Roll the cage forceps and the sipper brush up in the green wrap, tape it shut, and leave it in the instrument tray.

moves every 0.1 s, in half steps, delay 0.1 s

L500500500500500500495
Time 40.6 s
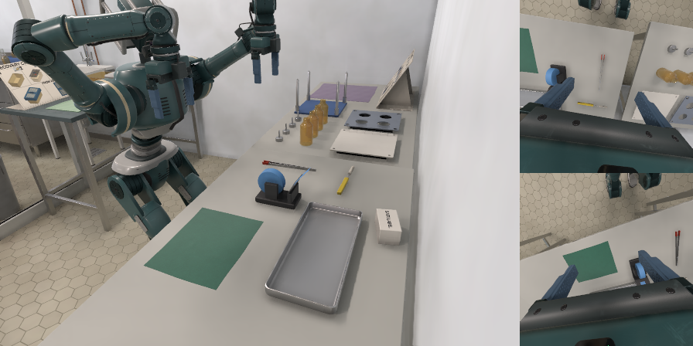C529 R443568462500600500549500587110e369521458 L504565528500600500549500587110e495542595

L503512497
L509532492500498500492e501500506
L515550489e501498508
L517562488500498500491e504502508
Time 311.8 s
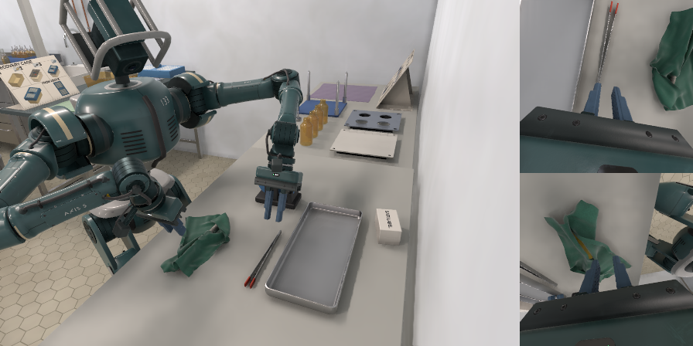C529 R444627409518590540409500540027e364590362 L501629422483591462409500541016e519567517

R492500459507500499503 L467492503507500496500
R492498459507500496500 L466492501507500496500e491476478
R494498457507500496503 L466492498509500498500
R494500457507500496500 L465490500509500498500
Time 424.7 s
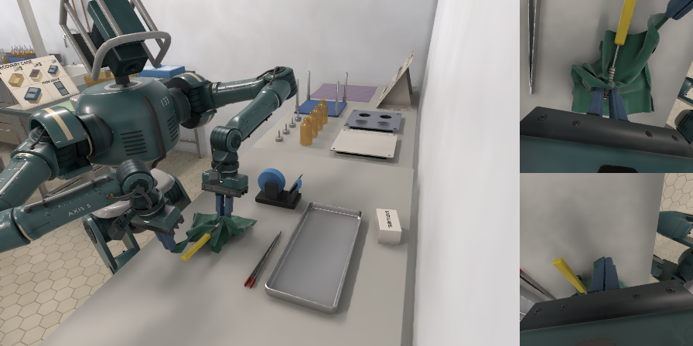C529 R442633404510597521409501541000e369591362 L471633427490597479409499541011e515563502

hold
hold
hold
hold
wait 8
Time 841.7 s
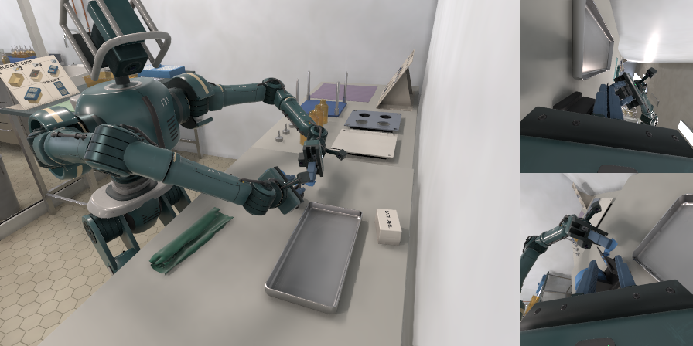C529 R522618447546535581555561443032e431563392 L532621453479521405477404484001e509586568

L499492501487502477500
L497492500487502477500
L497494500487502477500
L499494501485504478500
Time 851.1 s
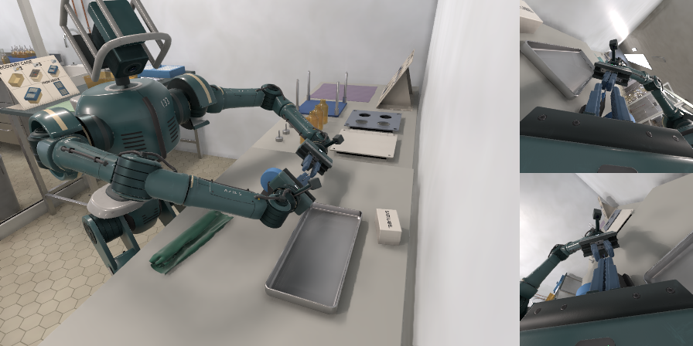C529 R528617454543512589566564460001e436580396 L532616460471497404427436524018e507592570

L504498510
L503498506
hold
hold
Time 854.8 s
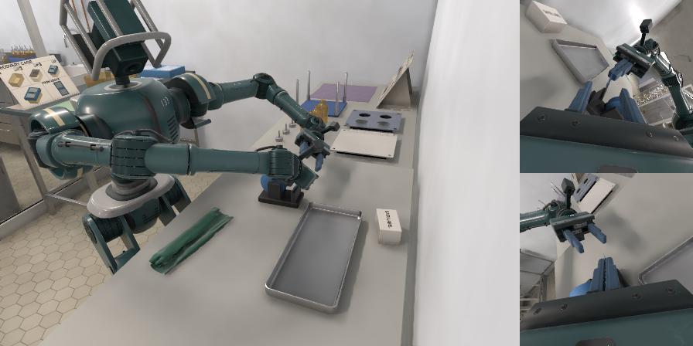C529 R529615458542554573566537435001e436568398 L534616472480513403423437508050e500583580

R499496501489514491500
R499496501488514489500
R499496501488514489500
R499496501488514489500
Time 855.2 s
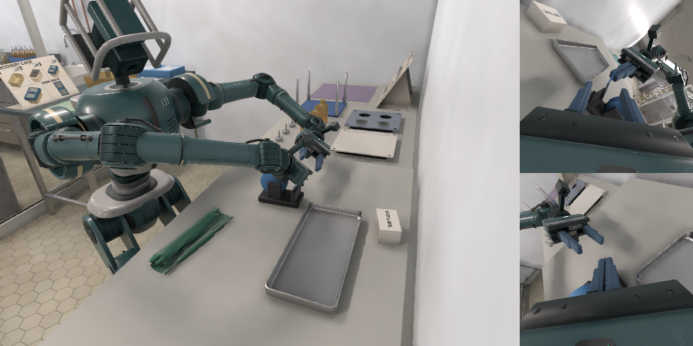C529 R528615458552557563561527426001e433561396 L534616472480513403423437508050e500583580

R499496501491514490500
R499496501493510493500
hold
hold
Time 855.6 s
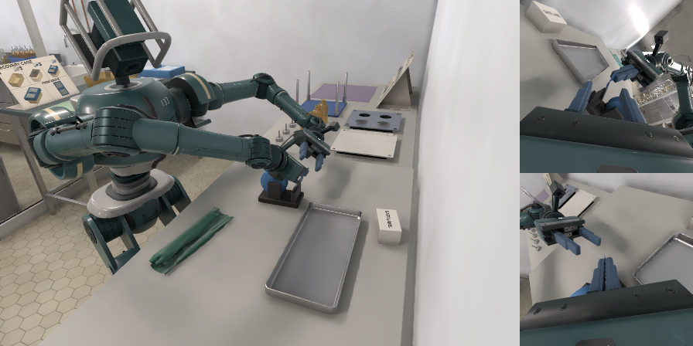C529 R528615458558558558558521421001e432556397 L534616472480513403423437508050e500583580

hold
R503496500497498500500
R503496497496496501500
R503496497496496501500
R503496494496496501500
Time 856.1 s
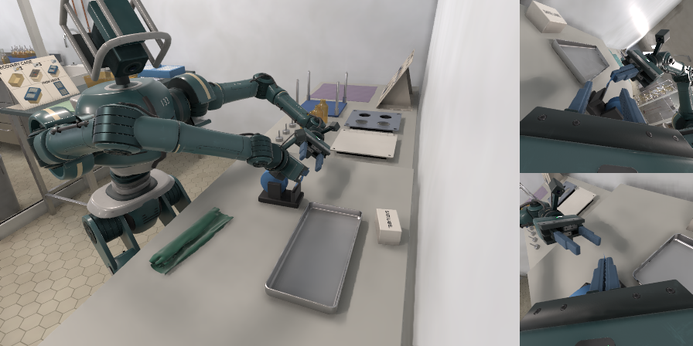C529 R528615458556560558559520422001e433555398 L534616472480513403423437508050e500583580

R503496494494496500500
R503496497494496500500
R502496496496496501500
R502494493494494503500
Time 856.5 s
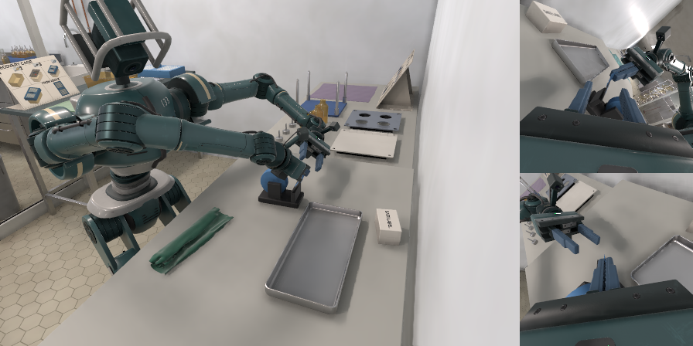C529 R529615458553563557562518423001e434555400 L534616472480513403423437508050e500583580

R503494492493494501500
R503494492494496500500
R503494492494496500500
R505494493496496501500
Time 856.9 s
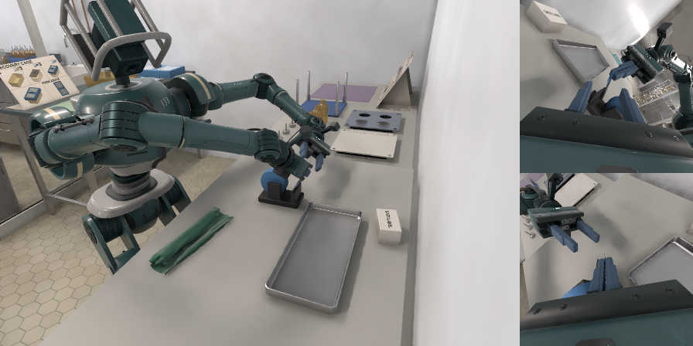C529 R529615457549566557565516425001e435555401 L534616472480513403423437508050e500583580

R503494494497498500500
hold
R502492496
hold
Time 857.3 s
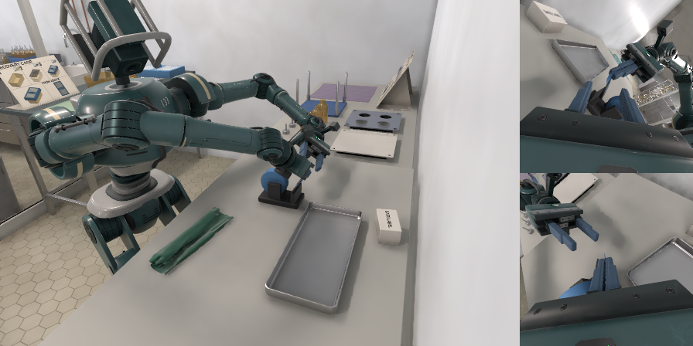C529 R529615456548568556566515426001e435555402 L534616472480513403423437508050e500583580

hold
R502494496506500500500
R500496497513500505500
R499496496517500506500
R499498496517500506500
R499500496515500505500
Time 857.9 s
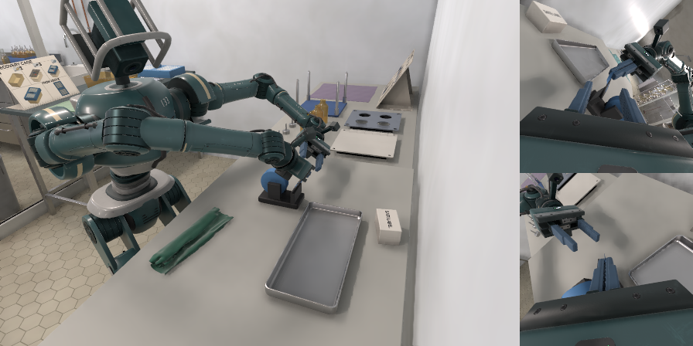C529 R529615456545564562566523428001e435560400 L534616472480513403423437508050e500583580

R499500496515500505500
R497502497517500506500
R497502497517498506500
R496502498517498506500
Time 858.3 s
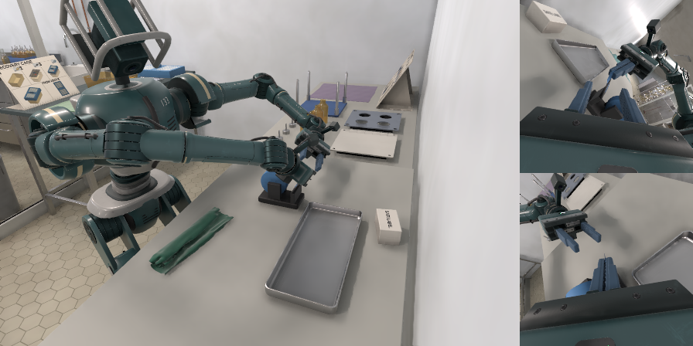C529 R529615456542559569564534431001e436565398 L534616472480513403423437508050e500583580

R499502499515498508500
R499502501515498508500
R499502501515498508500
R499502501515498508500
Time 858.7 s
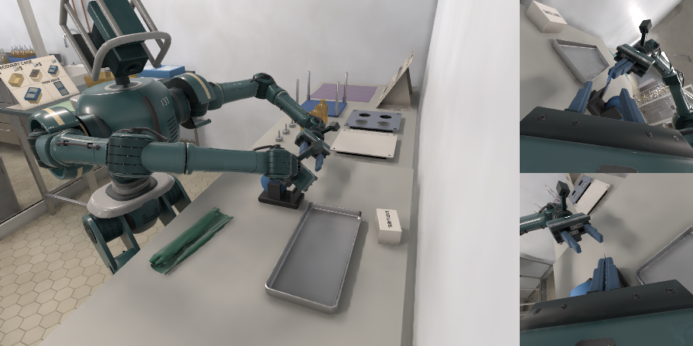C529 R529616456539553576563544437001e436570397 L534616472480513403423437508050e500583580

R499502499515498508500
R499504499515498508500
R499502499515498505500
R499500501510500505500
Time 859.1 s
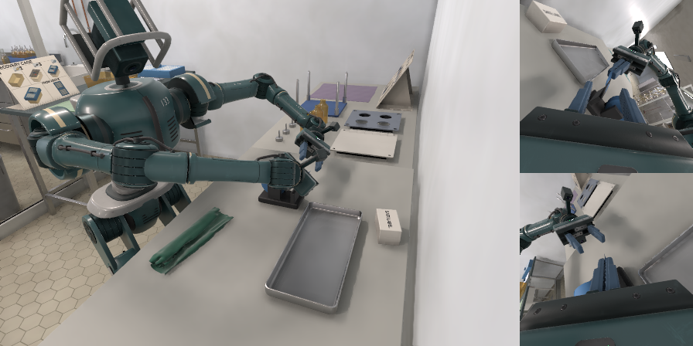C529 R529616455535545582562555444001e437576398 L534616472480513403423437508050e500583580

R499500501504500502500
hold
hold
R500500500 L499500493496502501497
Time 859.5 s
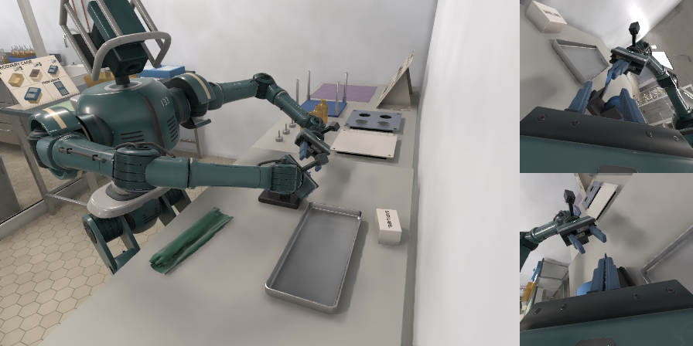C529 R529616455535544583561556445001e437576398 L534616472480513403423437508050e500583580

L497502484491504502500
L495502477490504504497
L497502476490504504500
L497502479490506504497
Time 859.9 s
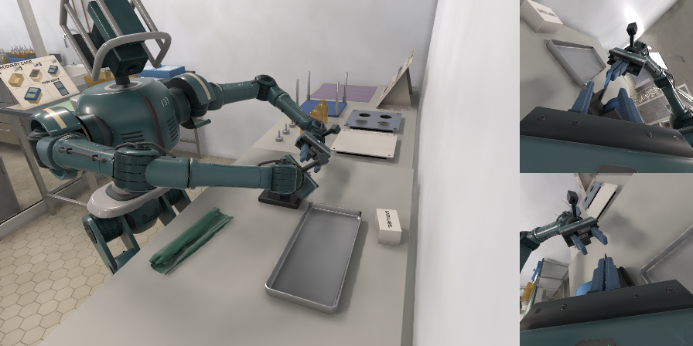C529 R529616455535544583561556444001e437576398 L533616469477507403424436513044e502586577

L495502480490506504500
L495502480490504501497
L494500481490504501500
L495500483493504501497
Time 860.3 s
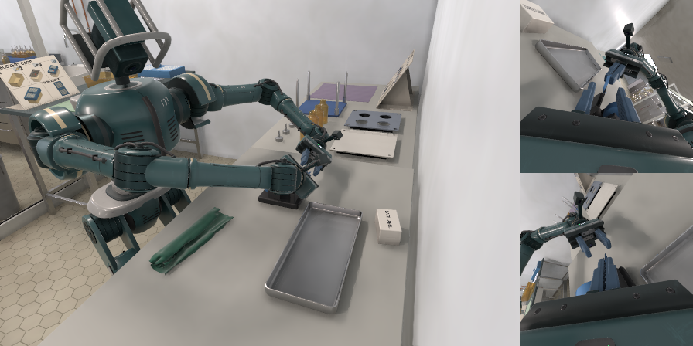C529 R529616455535544583561556444001e437576398 L532617464473499404426436521038e505589573

L495500486494504503500
L495500486497502503497
L495502486499502501500
L494500484499502501497
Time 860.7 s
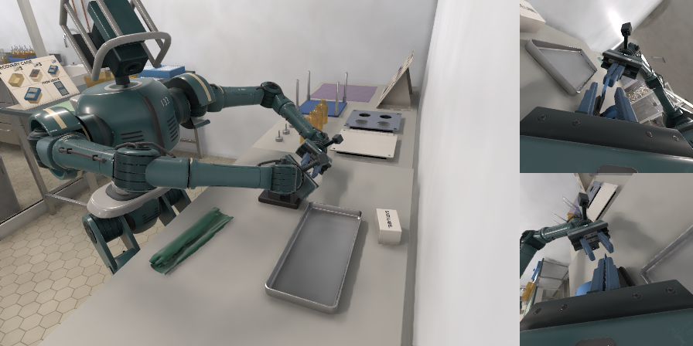C529 R529616455535544583561556444001e437576398 L531617461472496404427436524032e507590571

L497500484496502501500
L498500486496502501497
L498500486
L498500491
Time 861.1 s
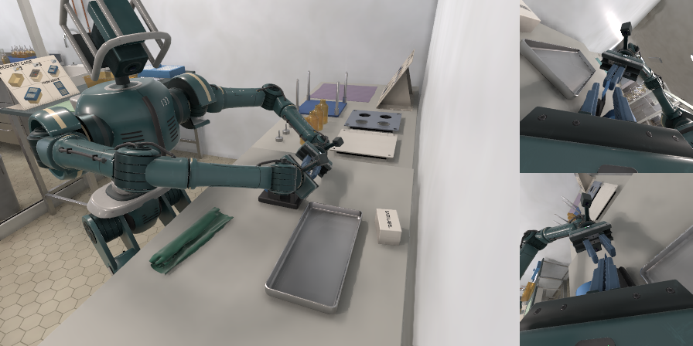C529 R529616455535544583561556444001e437576398 L531617458470493405428436527026e508592568

hold
hold
R500500500500500500515
R500500500500500500506 L500500500500500500503
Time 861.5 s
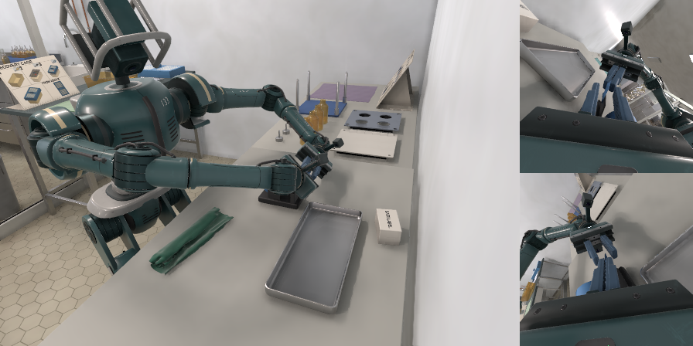C529 R529616455535544583561556444002e437576398 L530617457470493405428436527026e508592568

hold
hold
R500500500500500500508 L500500500500500500497
hold
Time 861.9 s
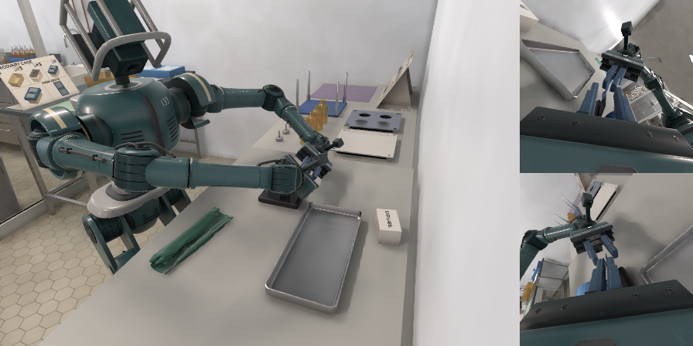C529 R529616455535544583561556444005e437576398 L530617457470493405428436527029e508592568

hold
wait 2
R500500497
R499498496 L500500500500500500503
R497496494
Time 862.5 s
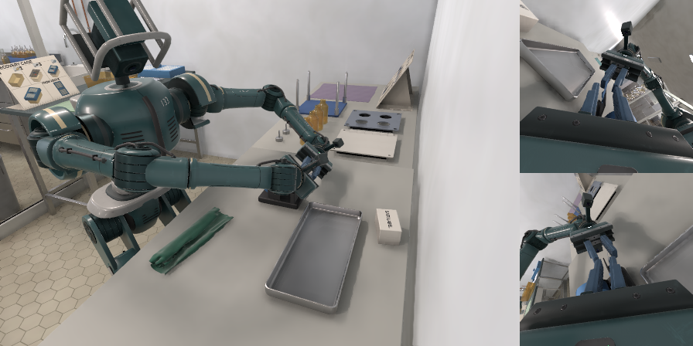C529 R529616455535544583561556444013e437576397 L530617457470493405428436527026e508592568

R496496493 L499500499500500500497
R498496491
R498496491500500500505 L500500500
R498494489
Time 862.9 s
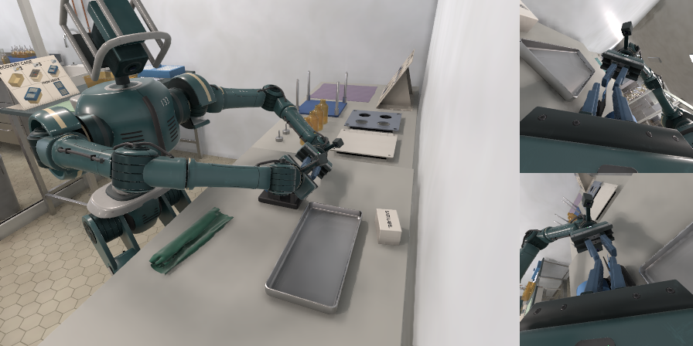C529 R528615454534544583561556445013e436576396 L530617457470493405428436527024e508592568

R495492486
R494490484
R495492486e495486494
R494492487e497486494
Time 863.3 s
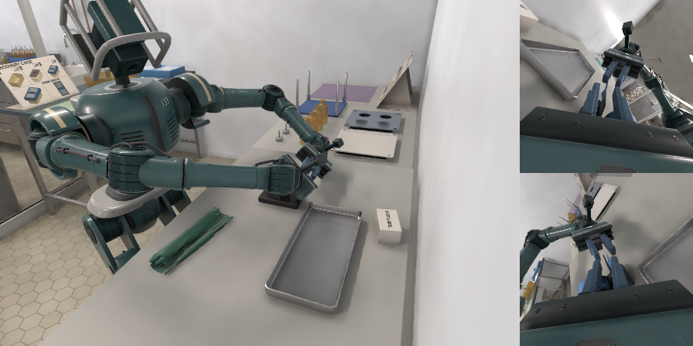C529 R527614451535544583561556444018e435574395 L530617457470493405428436527024e508592568

R494492487e496492493
R495496491500500500505
hold
R500500500500500500497
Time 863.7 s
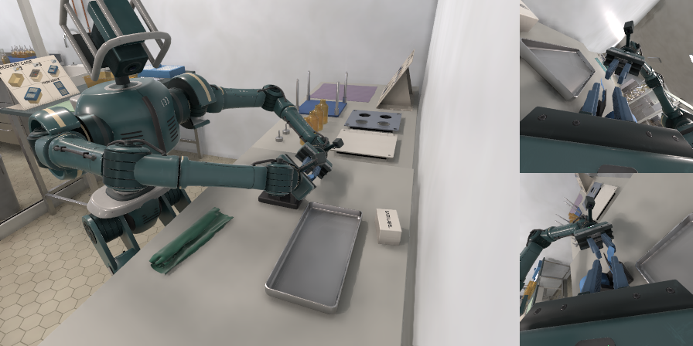C529 R526613449535544583561556444023e434573393 L530617457470493405428436527024e508592568

hold
hold
hold
R496504496501498499500
R492508491504494496496
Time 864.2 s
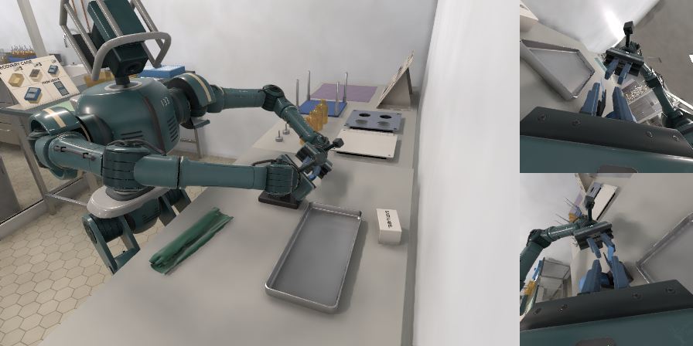C529 R526613449535544583561556445020e434573393 L530617457470493405428436527024e508592568

R491510487504492496500
R491512487504492496500
R489512488506494495500
R489514488506494495500
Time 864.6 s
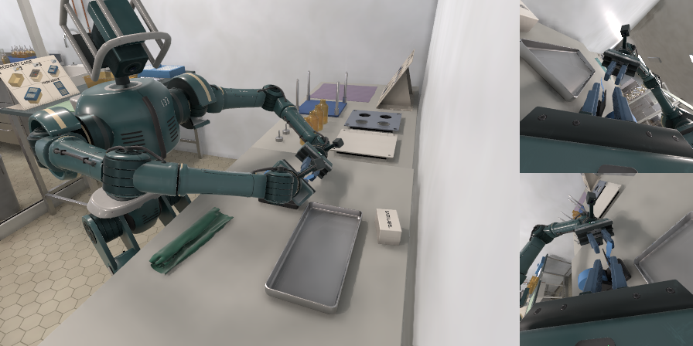C529 R524615446531539586566556450016e433578392 L530617457470493405428436527024e508592568

R490512492504492496500
R493512498504490499503
R496512501504490499500
R494512500504490499495
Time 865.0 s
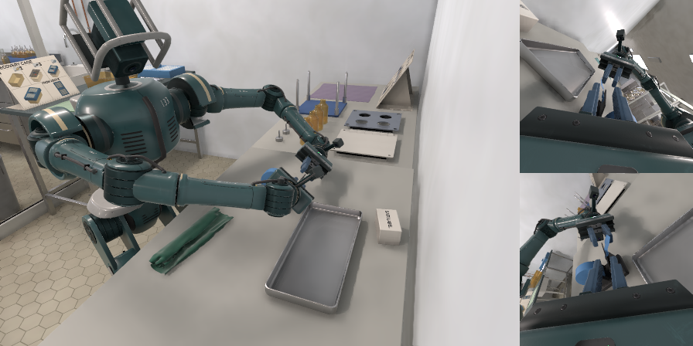C529 R522617445527536589570556456019e434582393 L530617457470493405428436527024e508592568

R493512501503492500500
R493512501503492500500
R496514501501490499500
R497514503503490497500
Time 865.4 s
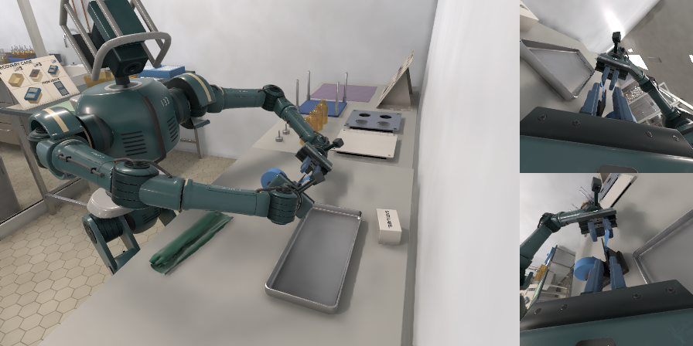C529 R521620445522534591573557461013e436585396 L530617457470493405428436527024e508592568

R500512508
R501506513
R502504514
R503506516
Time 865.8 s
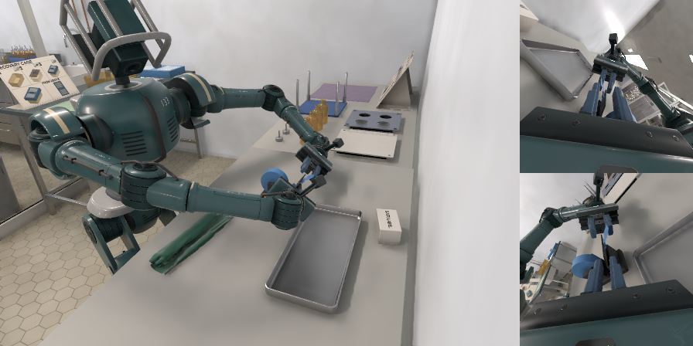C529 R521622447519533593575556465013e437587399 L530617457470493405428436527024e508592568

R503506516
R503506516
R505506514
R504506513
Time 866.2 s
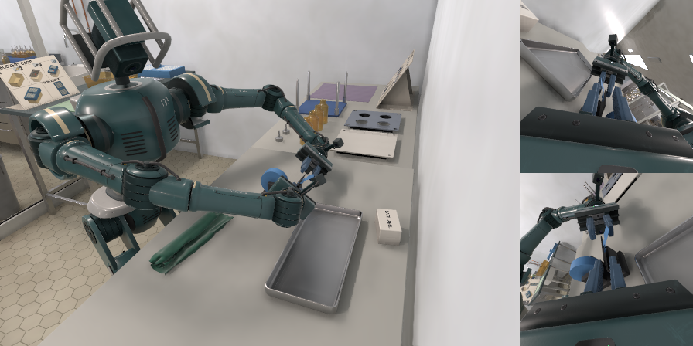C529 R522623450519533593575557465013e438588401 L530617457470493405428436527024e508592568

R502504509
hold
hold
hold
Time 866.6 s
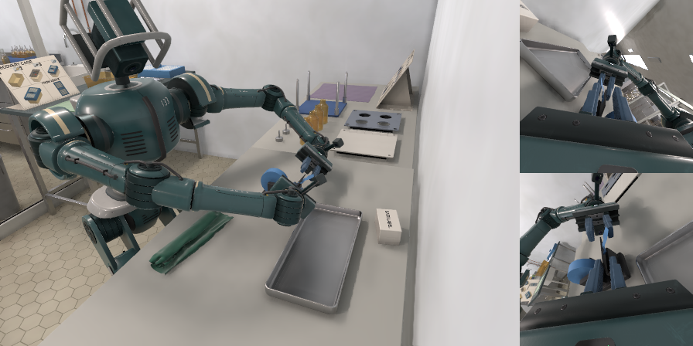C529 R522624451519533593575557465013e438588401 L530617457470493405428436527024e508592568

R500502500
R501504501
R501506501
R500504503
R501502501
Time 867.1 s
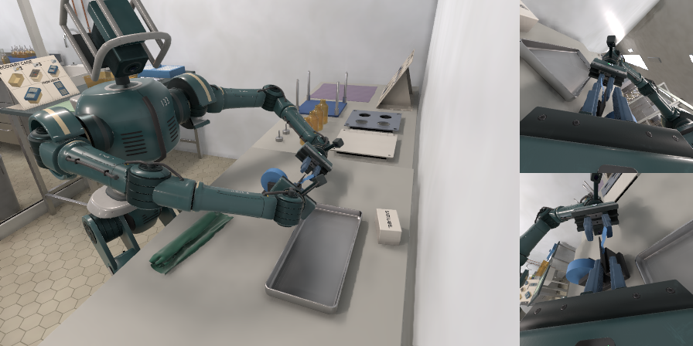C529 R522625452519533593575557465013e439589402 L530617457470493405428436527024e508592568

R501502501
R501502501
hold
R501502501
R503504500
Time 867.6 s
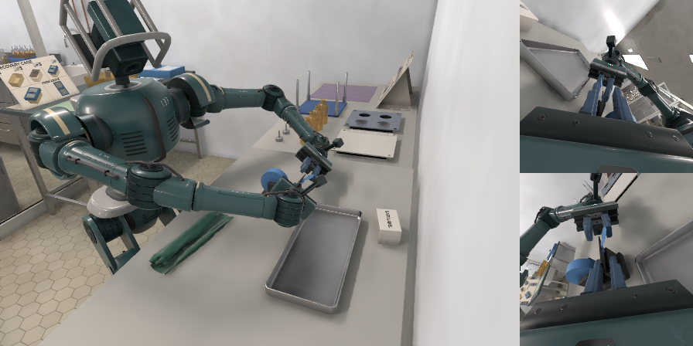C529 R522625452519533593575557465014e439589402 L530617457470493405428436527024e508592568

hold
hold
R501502501
hold
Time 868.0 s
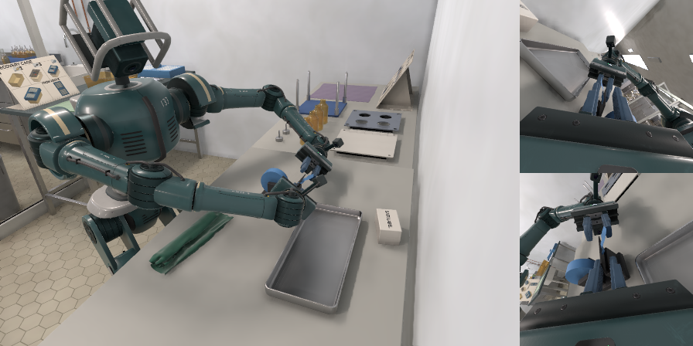C529 R522625452519533593575557465014e439589403 L530617457470493405428436527024e508592568

R503502503
hold
R503504503
hold
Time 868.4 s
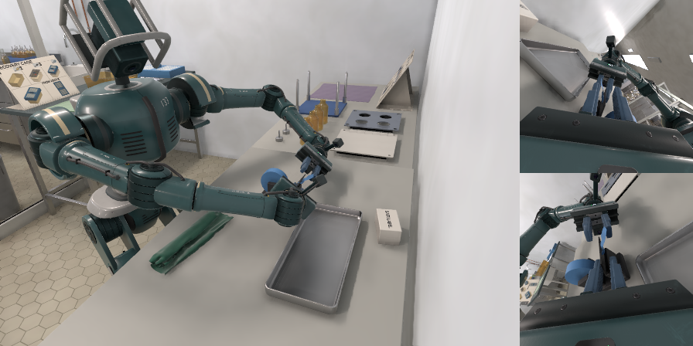C529 R522625453519533593575557465014e439589403 L530617457470493405428436527024e508592568

R503504503
hold
R503502503
R503502503
R501502504
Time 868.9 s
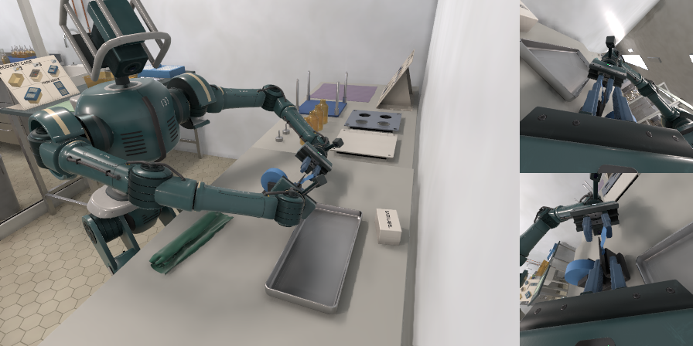C529 R522625453519533593575557465014e439590403 L530617457470493405428436527024e508592568

R501504504
hold
R501502501
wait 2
R503502503 L504500502505498506500
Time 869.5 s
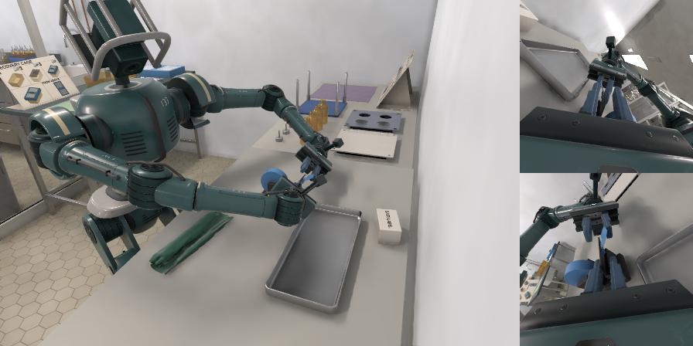C529 R523625453519533593575557465014e439590403 L530617457470494405428436527024e508592568

L508502503512496511500
R504502504 L511502503516496512500
L511502503516496512500
R503502506 L511500503516496512500
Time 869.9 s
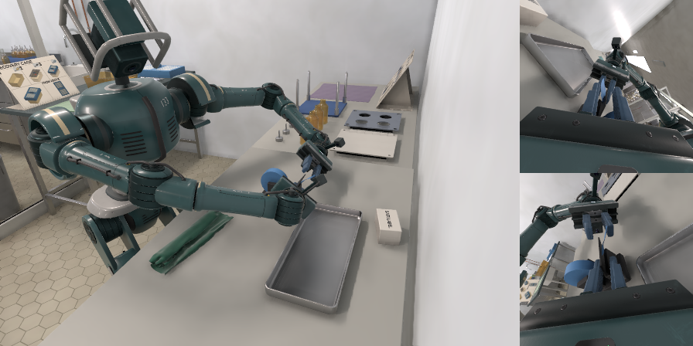C529 R523625454519533593575557465014e439590403 L532617458473501404433428519024e507590569

R504502507 L510500505515494511500
R504500507 L506500503510496508500
R507500507 L503502500
L500502497
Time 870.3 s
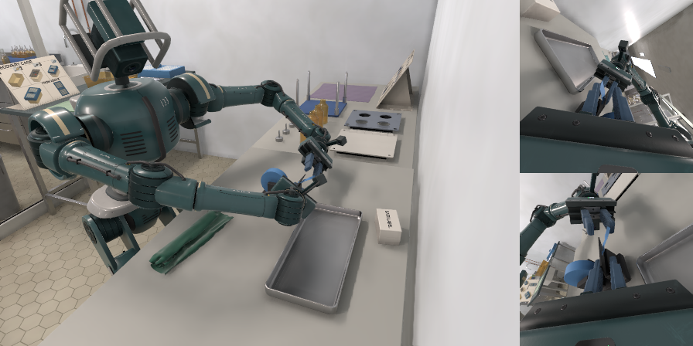C529 R523625454518533593575557465014e440590404 L533617458475506403437423511024e507589570

R505500509
R505500509 L499500499
R507500510
hold
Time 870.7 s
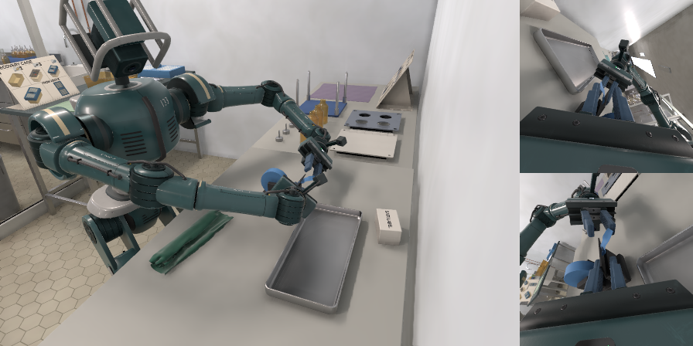C529 R523625454519533593575556465014e440590404 L533617458475506403437423512024e507589570

R507500510 L501502499
hold
R507500510 L501502499
R505498509 L500502500
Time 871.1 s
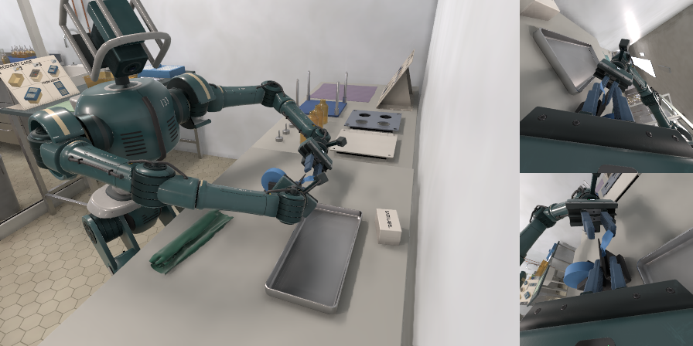C529 R524625455519533593575556465014e440590405 L533617457475506403437423512024e507589570

R505498509 L500500500
L500500500
hold
hold
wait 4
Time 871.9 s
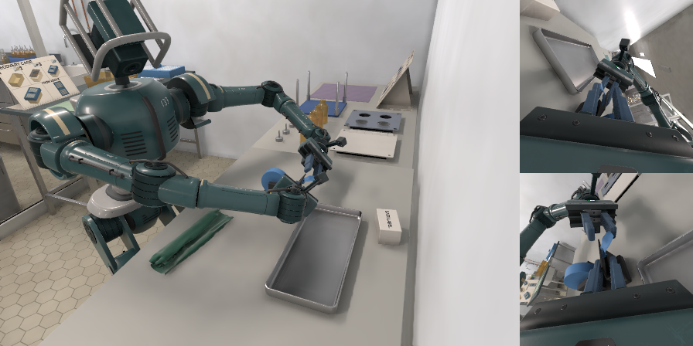C529 R524625455519533592575556465014e440590405 L533617457475506403437423512024e507589570

L504502507499502496500
L506502516498502491500
L508502520498502489500
L506502519498502489500
L506502519496502487500
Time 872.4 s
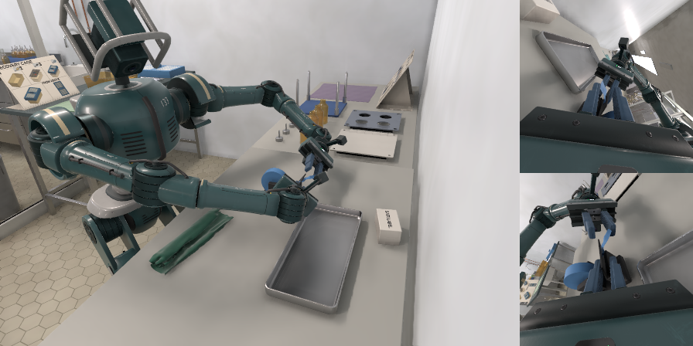C529 R524625455519533592575556465014e440590405 L534618460474506404432428513024e507589571

L506502519495502488500
L509504519496502490500
L508504517498502489500
L504506510498500489500
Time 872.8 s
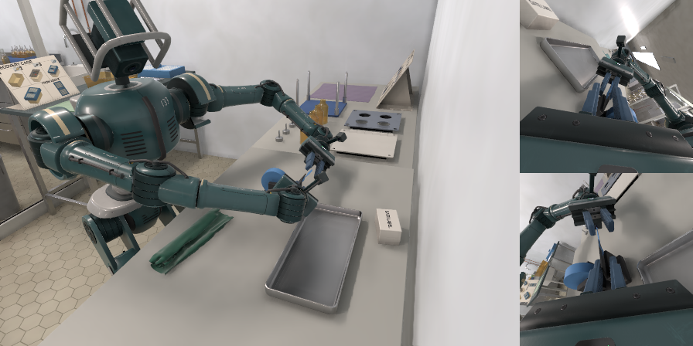C529 R524625455519533592575556465014e440590405 L535618464473506404426435516024e506588572

L498508504498502491500
L494510500498502491500
L494510500499502490500
L494510503499502490500
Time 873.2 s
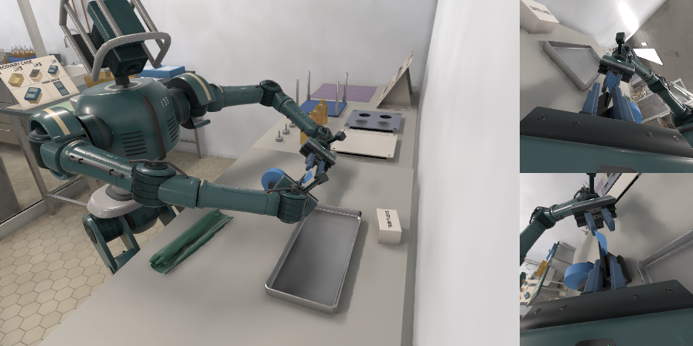C529 R524625455519533592575556465014e440590405 L535620465473507404422440518024e506589572

L496508501500502492500
L497506500
L497502497499500499500
hold
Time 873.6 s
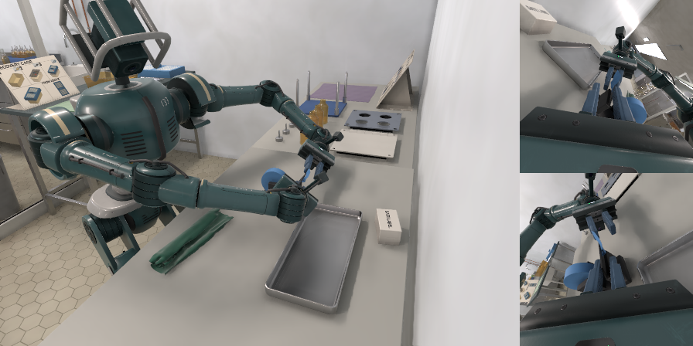C529 R524625455519533592575556465014e440590405 L534621465472508404420443519024e506589572

L499500496
L499500496
hold
hold
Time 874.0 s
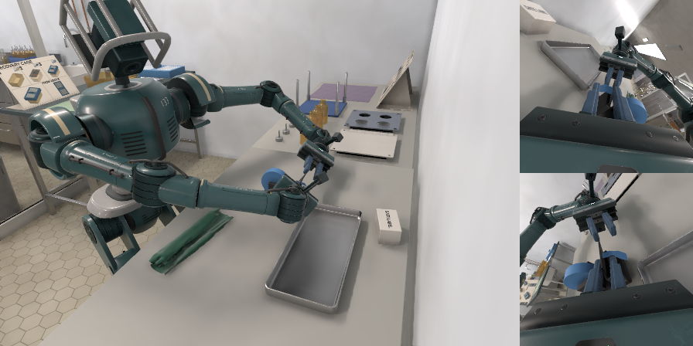C529 R524625455519533592575556465014e440590405 L533621464472507404420444519024e506589572

hold
hold
hold
hold
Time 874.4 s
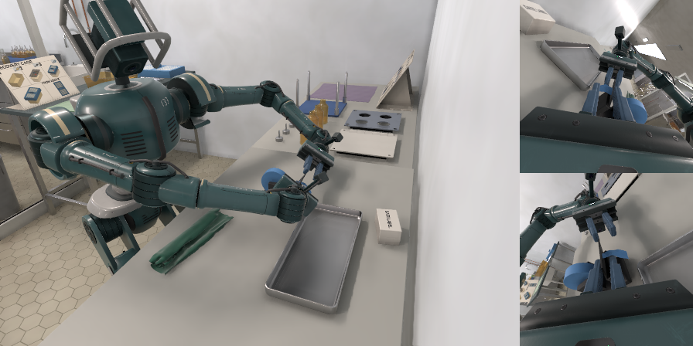C529 R524625455519533592575556465014e440590406 L533621464472507404420444519024e506589572

hold
hold
hold
hold
